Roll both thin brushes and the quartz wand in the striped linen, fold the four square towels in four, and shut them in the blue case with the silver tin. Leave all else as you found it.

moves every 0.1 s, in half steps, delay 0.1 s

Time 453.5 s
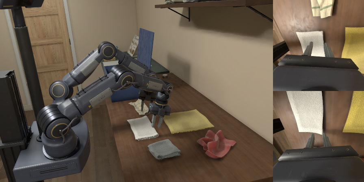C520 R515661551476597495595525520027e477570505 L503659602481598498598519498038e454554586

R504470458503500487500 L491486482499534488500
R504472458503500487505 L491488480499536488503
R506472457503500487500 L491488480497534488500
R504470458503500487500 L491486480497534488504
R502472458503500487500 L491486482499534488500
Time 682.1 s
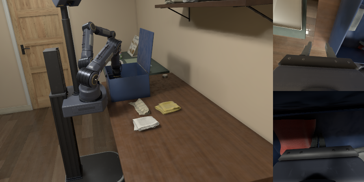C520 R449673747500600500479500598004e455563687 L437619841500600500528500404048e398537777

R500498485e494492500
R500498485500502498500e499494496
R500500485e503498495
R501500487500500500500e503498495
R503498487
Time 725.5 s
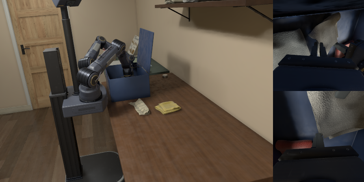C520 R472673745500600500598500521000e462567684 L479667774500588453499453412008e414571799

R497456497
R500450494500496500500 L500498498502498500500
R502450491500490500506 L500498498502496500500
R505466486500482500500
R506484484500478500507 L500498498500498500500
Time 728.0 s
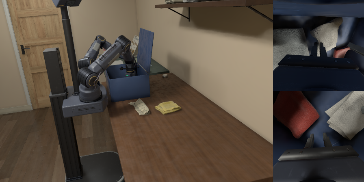C520 R479661732499600500542501591031e473559667 L480667774505588453510453412008e413570799

R503504489500476500500 L500498498500496500500
R503504489500476500504
R501504489500476500500 L500500498500496500500
R500504492500476500505
R501502489500476500500 L498498499500496500500
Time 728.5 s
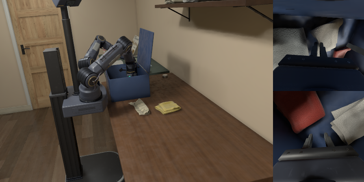C520 R480662730499600500521501598045e475560665 L480667774506588454513453413008e413569799

R503502489500476500505 L500498498
R503504489502478500500 L500498498500496500500
R502504491502476500504
R502502491500476500500 L500498498502496501500
R502504491500476500505
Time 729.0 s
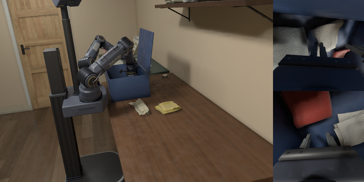C520 R481663728499600500499500600054e477561662 L480667774508588454515453413008e412569799

R503506489500476500500 L500498498500496500500
R501508489500478500506
R502520491500484500500 L500500498500496500500
R502532493500490500503
R500532494 L499498496
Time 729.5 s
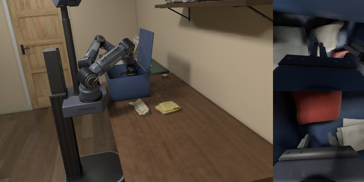C520 R482667726499600499480500598068e479564661 L480668774509589454517454413008e412568798

R499524496 L499498496500498500500
R499512496
L498498499
R500498498
hold
hold
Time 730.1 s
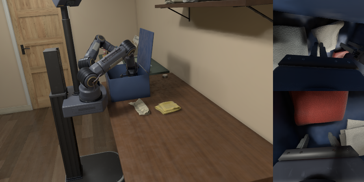C520 R482671726499600499480500598068e480567662 L480668774509588454518453413008e412568798

R498488499 L499492496504500501500
R498476499501500498503 L499486496507500502500
R498462499 L501480496511498501500
R496452499 L501474496515498502500
R496440499 L500464494519498503500
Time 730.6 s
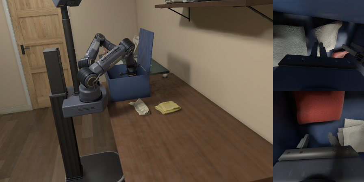C520 R482666726500600500480500598069e479564661 L480665774508591459519459411008e413565796

R494428500500498500493 L500456492522498505500
R496424499 L499448490522500505500e503448464
R496422499500500500492 L501440487522500505500e501450463
R496422499 L501434487522500505500
R494424500 L500434485520500505500
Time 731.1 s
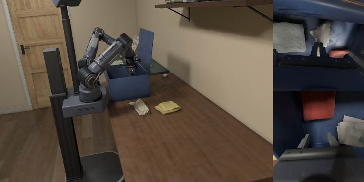C520 R481647726500600500479500598063e476555656 L481652771505597478520477405007e414551787

R494424500 L500434485517500504500
R496424499 L500434485516500504500
R495422497 L500432484516500504500
R496426491500502500496 L498434484516498504500
R497436474500508500500 L496434484513494503500
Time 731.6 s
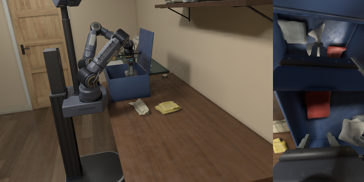C520 R480627726501600500479500598063e471547652 L481635768502600493521492403007e412539777

R501446454500514500494 L497432486511492503500
R503464437500520500504 L495432487507488502500
R505478429500522500500e492476438 L495434487504482501500
R504486425500522500500 L493434487502478501500
R506486424500524500497 L491434488500478502500
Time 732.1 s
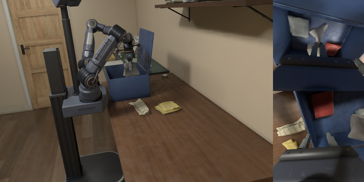C520 R481617712501600500494500600057e468539639 L480618765500600500532500405007e407532768

R506486424500524500507 L491434488500476500500
R505486422500524500505 L491434488500476500500
R504488425498524500500 L491436488500476500500
R506488424498524500507 L491436488500476500500
R504488427500524502500 L491436490500476500500
